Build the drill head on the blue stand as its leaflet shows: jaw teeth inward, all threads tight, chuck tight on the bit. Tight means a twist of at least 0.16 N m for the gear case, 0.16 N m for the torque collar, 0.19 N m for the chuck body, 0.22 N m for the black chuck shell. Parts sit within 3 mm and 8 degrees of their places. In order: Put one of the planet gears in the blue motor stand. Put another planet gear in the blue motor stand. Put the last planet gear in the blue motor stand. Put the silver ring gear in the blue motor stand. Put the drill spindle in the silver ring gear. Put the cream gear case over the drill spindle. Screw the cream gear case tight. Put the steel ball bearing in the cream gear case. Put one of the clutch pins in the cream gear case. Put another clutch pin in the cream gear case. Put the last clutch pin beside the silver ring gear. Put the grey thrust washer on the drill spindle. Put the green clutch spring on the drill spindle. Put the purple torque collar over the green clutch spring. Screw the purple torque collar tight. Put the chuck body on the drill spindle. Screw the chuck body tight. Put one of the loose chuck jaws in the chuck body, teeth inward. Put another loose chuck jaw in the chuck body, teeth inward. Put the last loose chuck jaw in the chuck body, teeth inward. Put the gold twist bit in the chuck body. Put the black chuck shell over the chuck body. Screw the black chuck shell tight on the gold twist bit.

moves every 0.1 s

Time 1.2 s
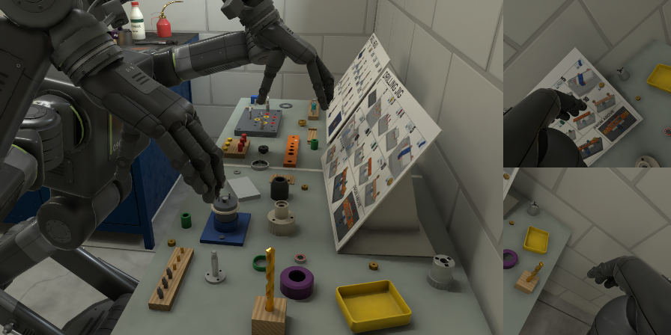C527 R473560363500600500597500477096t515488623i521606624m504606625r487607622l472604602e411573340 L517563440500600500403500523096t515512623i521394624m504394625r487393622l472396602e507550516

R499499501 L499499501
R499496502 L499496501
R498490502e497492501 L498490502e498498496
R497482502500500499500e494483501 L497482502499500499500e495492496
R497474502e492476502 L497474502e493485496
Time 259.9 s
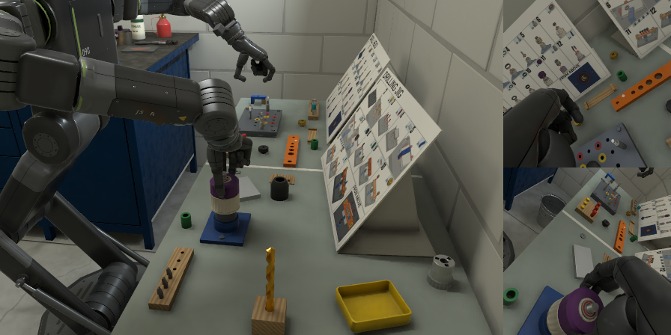C527 R483606441500600501519500598051t512513624i524578626m506579626r490543556l478542551e416533388 L500592571500600499401500513033t515486608i516420609m506456574r490459566l478460560e436540643

R500499498500509499500
R500499498499508499500
R499499500500498500500t508528494i497484496
hold
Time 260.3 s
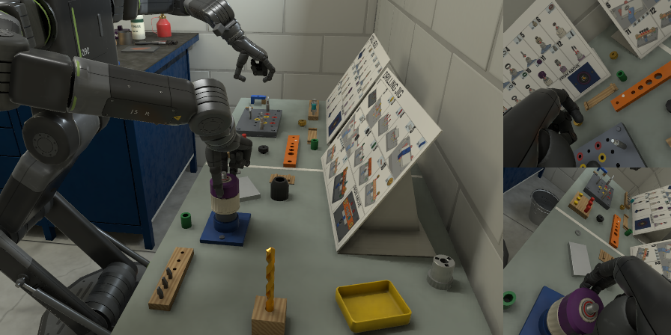C527 R483606441500600501522499598051t513512624i524578626m506579626r490543556l478542551e414533387 L500592571500600499401500513033t515486608i516420609m506456574r490459566l478460560e436540643

hold
R499499499
hold
R499499499500502500500
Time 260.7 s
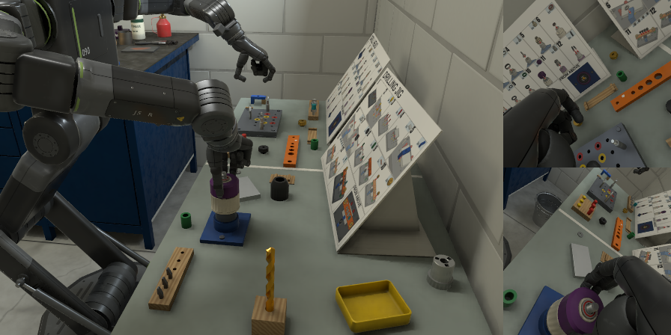C527 R484606441500600501521499598051t514513624i524578625m506579626r490543556l478542551e415533387 L500592571500600499401500513033t515486608i516420609m506456574r490459566l478460560e436540643

R499499499500504500500
R499499499500506500500
hold
hold
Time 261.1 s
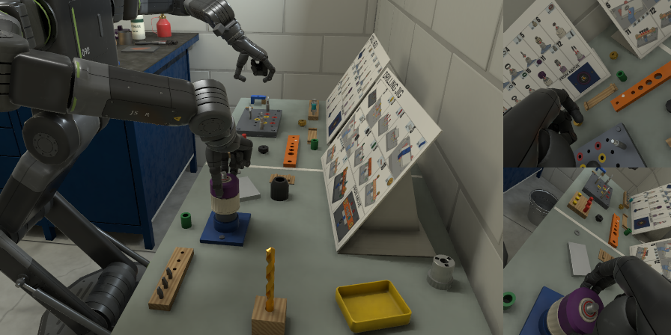C527 R483606441500600501525499597051t513512624i524578625m506579626r490543556l478542551e414533387 L500592571500600499401500513033t515486608i516420609m506456574r490459566l478460560e436540643

Rt508528495
hold
Rt507524496i498486498m500486496
Rt503510499i499494499m500494499
Rt499500500i500501500m500501500
Rt500499500i500501500
Rt500498500i500501500m500501500
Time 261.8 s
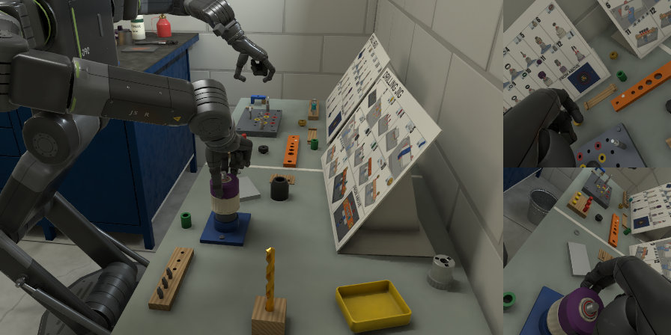C527 R483606441500600501526499597055t512510624i524581625m506582626r490543556l478542551e414533387 L500592571500600499401500513033t515486608i516420609m506456574r490459566l478460560e436540643

Rt501498500i500502500m500501500
R499499500t501496500i499504500m500504500
Rt501494500i499508500m500508500r500500503l500499501
Rt502496500m500506499r500499504l501498505
Ri500503500m500503499r500496505l501497505
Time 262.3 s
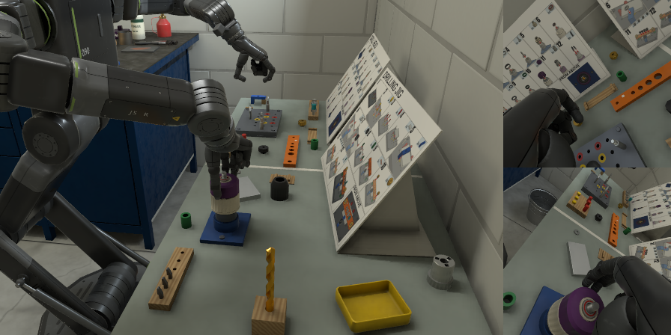C527 R483606441500600501526499596068t514505624i523588625m506588626r490543558l478541552e414533387 L500592571500600500401500513033t515486608i516420609m506456574r490459566l478460560e436540643

Rt501500500r500498506l501499506
Rm500499500r500500504
Rr500501503l500500503
Rr500500502
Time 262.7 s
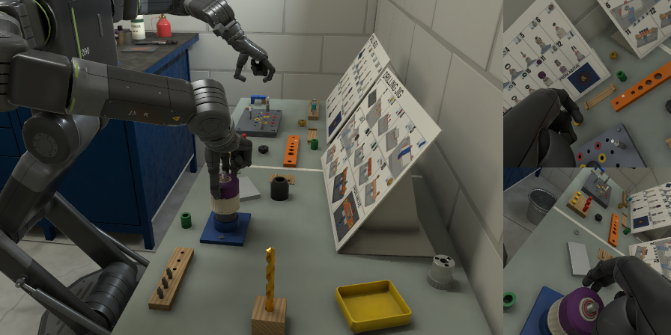C527 R483606441500600501526499596067t515505624i524588625m506588625r490541565l479539559e414533387 L500592571500600500401500513033t515486608i516420609m506456574r490459566l478460560e436540643

Rl500500501
Rl500500501
R499493500
R499480500
R504465499500502500500
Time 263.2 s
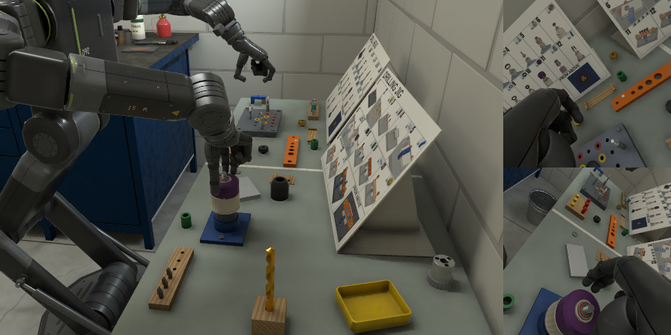C527 R483601441500600501526499596067t515505624i524588625m506588625r490540566l479539560e413532386 L500592571500600500401500513033t515486608i516420609m506456574r490459566l478460560e436540643

R514454496500505499500e500482500
R527451493499510499500
R541455489499515498500
R549461486498519498500
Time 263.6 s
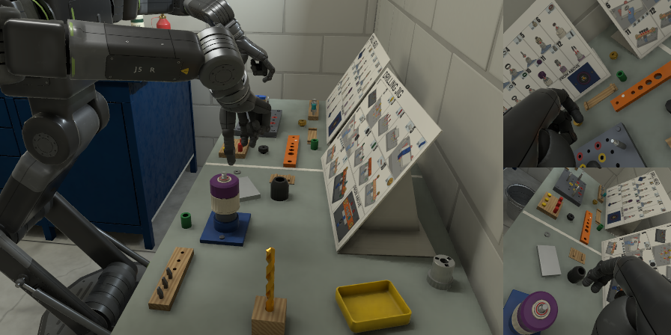C527 R495584438502600500540499591067t515505624i524588625m506588625r490540566l479539560e415526388 L500592571500600500401500513033t515486608i516420609m506456574r490459566l478460560e436540643

R554466484498521497500e523484514
R554467484498521497500e523483516
R554467485498522496500e525480519
R554467485497523496500
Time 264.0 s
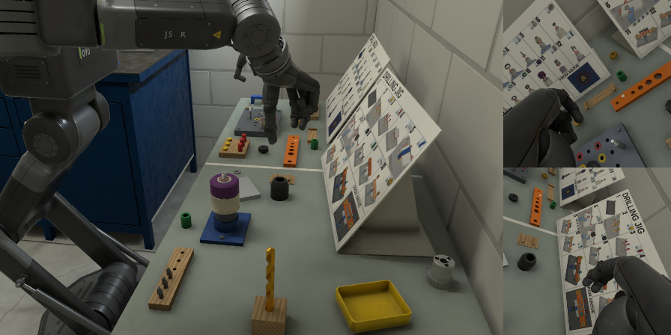C527 R516572431504600497564500576067t515505624i524588625m506588625r490540566l479539560e424520394 L500592571500600500401500513033t515486608i516420609m506456574r490459566l478460560e436540643

R554467485497523497500
R553468485497521497500
R552467485497519497500
R548470486497516498500
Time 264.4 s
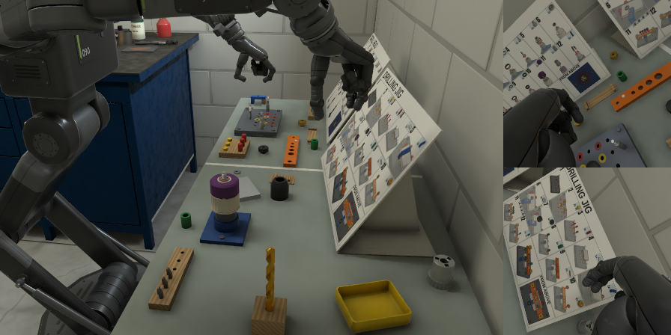C527 R537560425506600492583500556067t515505624i524588625m506588625r490540566l479539560e437514405 L500592571500600500401500513033t515486608i516420609m506456574r490459566l478460560e436540643

R540476489497512499500
R527483492498508499500
R514491495
hold
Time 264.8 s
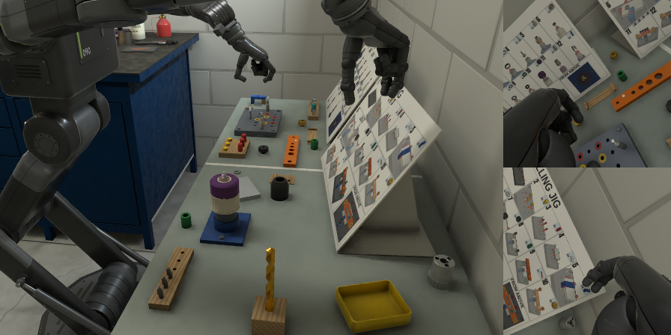C527 R547554423505599490588500548067t515505624i524588625m506588625r490540566l479539560e447514417 L500592571500600499401500513033t515486608i516420609m506456574r490459566l478460560e436540643

hold
hold
hold
B505497500
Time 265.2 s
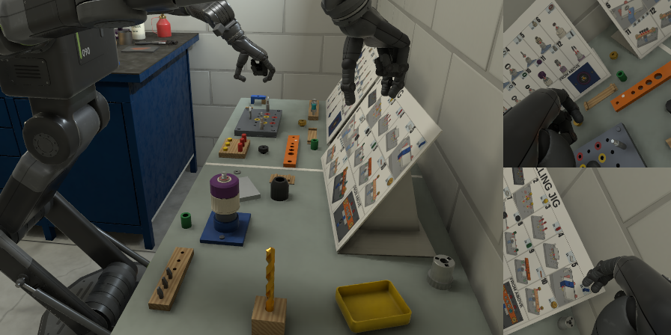C527 R547554422506599489588500548067t515505624i524588625m506588625r490540566l479539560e447514418 L500592571500600499401500513033t515486608i516420609m506456574r490459566l478460560e436540644

B516492500
B530486500
B542481500
B550477500
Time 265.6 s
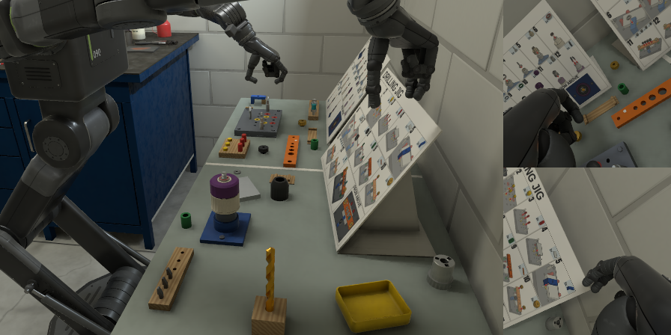C527 R558554415506599489588500548067t515505624i524588625m506588625r490540566l479539560e457514412 L512592564500600499401500513033t515486608i516420609m506456574r490459566l478460560e446540637

B554474500
B551475500
B545479500
B536484500
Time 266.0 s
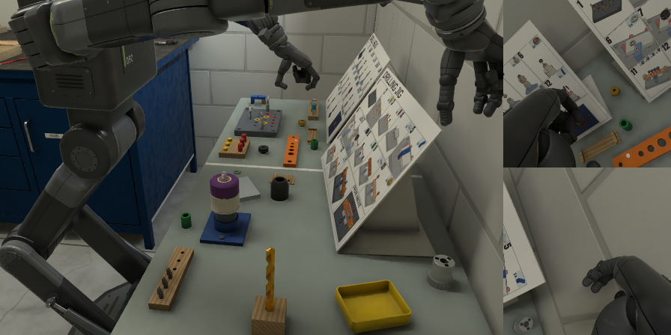C527 R578555402505599490588500548067t515505624i524588625m506588625r490540566l479539560e476514399 L532592550500600500401500513033t515486608i516420609m506456574r490459566l478460560e465540625

B523489500
B509495500
hold
hold
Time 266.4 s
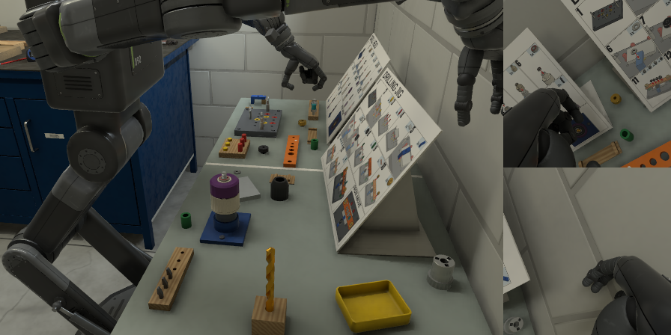C527 R581554400506599489588500548067t515505624i524588625m506588625r490540566l479539560e481513394 L534592549500600500401500513033t515486608i516420609m506456574r490459566l478460560e470540621

hold
hold
hold
hold
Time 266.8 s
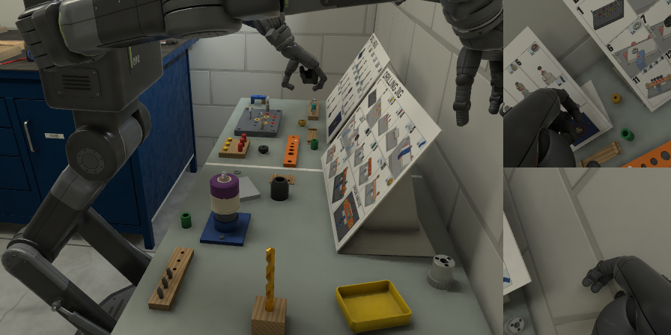C527 R582554400506599489588500548067t515505624i524588625m506588625r490540566l479539560e482514396 L535592549500600499401500513033t515486608i516420609m506456574r490459566l478460560e470540621

hold
hold
hold
hold
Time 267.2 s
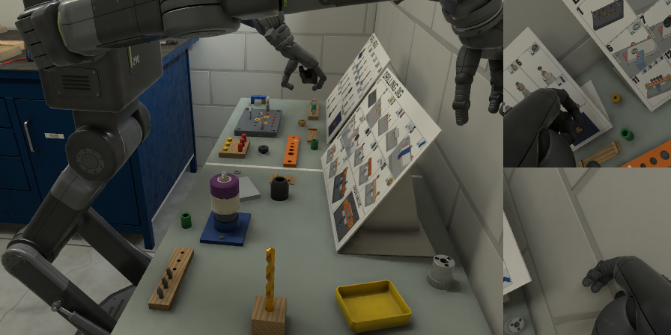C527 R581554400506599489588500548067t515505624i524588625m506588625r490540566l479539560e482514395 L535592549500600499401500513033t515486608i516420609m506456574r490459566l478460560e470540621

R499513500t500504500i500497500m500497500
R499529500t500506500i500495500m500495500
R498546499i500495500m500495500
R498555498t500505500i500495500m500495500
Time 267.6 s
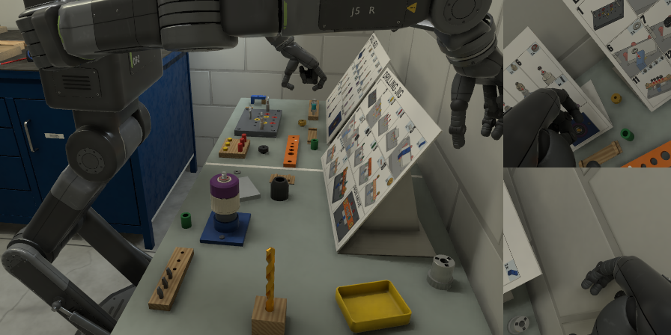C527 R581566400506599489588500548057t515510624i523583625m506583625r490540566l479539560e481518393 L535592549500600499401500513033t515486608i516420609m506456574r490459566l478460560e470540621

R498561499t501506500i500497500m500497500e500526493
R499562500t500501500
R499561500t500505500i500497500m500497500
R499562500t500499500i500499500m500499500
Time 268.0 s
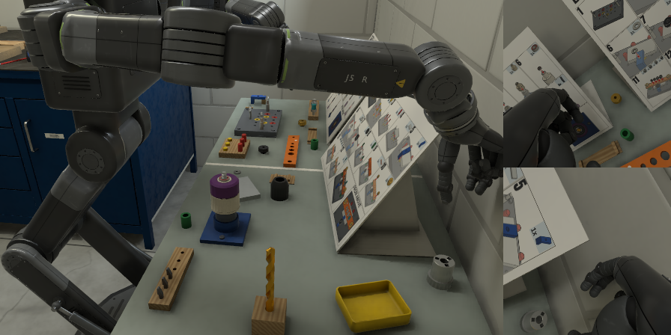C527 R581590400505599489588500548049t515515624i523580625m506579625r490540566l479539560e482529391 L535592549500600499401500513033t515486608i516420609m506456574r490459566l478460560e470540621

R499560499
R499559500m500501500e504533511
R498548500
R499535500
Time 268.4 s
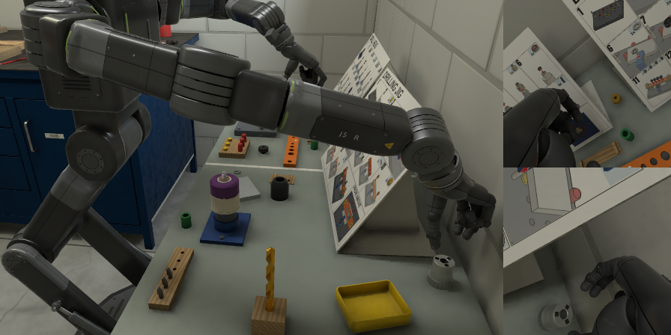C527 R581611400505599489588500548051t515513624i523580625m506580625r490540566l479539560e483542395 L535592549500600500401500513033t515486608i516420609m506456574r490459566l478460560e470540621

R499518500500501500500
R499507501
hold
hold
R499510500
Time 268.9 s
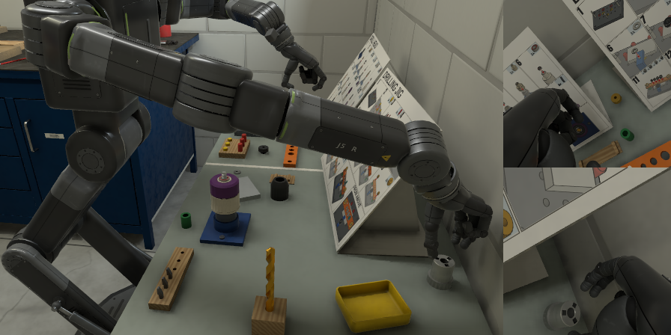C527 R581615400505599489588500547051t515513624i523580625m506580625r490540566l479539560e484545396 L535592549500600499401500513033t515486608i516420609m506456574r490459566l478460560e470540621

R499521500
R499527501
R500521500500500499500
R499512500
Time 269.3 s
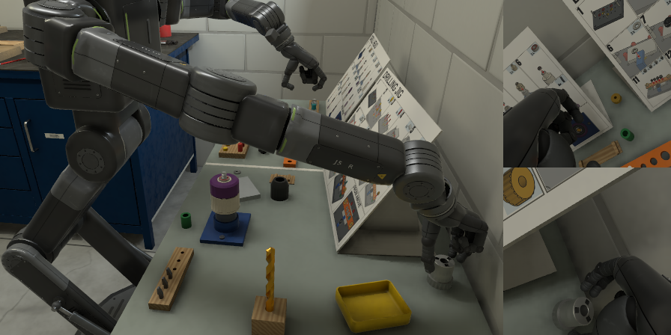C527 R581623400505599489588500547051t515513624i523580625m506580625r490540566l479539560e485552401 L535592549500600499401500513033t515486608i516420609m506456574r490459566l478460560e470540621

hold
hold
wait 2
Rt500503500i500497500m500497500
Rt500505500i500495500m500495500
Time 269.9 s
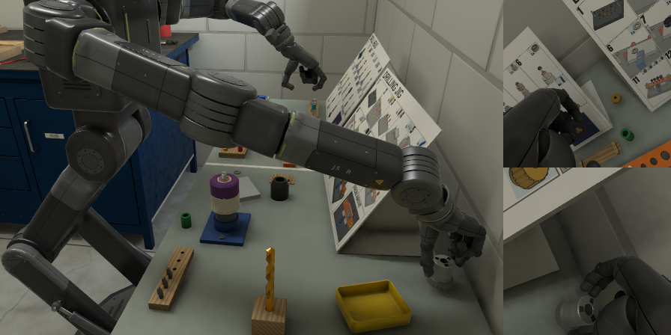C527 R581625400506599489588500547049t515514624i523578625m506579625r490540566l479539560e485553401 L535592549500600499401500513033t515486608i516420609m506456574r490459566l478460560e470540621

Rt500505500
Rt500505500i500495500m500495500
Rt500504500i500495500m500495500
Rt500504500i500495500m500495500
